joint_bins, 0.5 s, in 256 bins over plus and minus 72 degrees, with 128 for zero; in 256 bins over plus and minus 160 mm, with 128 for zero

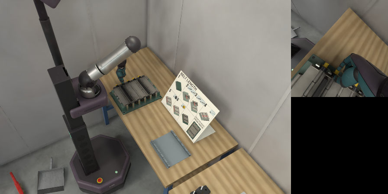R joints 8 59 46 116 -71 36 -4, 355 173 71, 0 -53 -85, -1 85 -53, 8, tips 16 30 125, 16 63 125, 7 44 74, -10 40 66, -21 39 59. Torso joints 825. Base. Camera -172 -1131 1488, 32 57 -75, 87 -49 1

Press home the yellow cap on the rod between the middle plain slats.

132 131 133 116 138 137 111 21 126 125 129 127 130 129 128 128 128 128 128 128 128 128 128 128 128 128 128
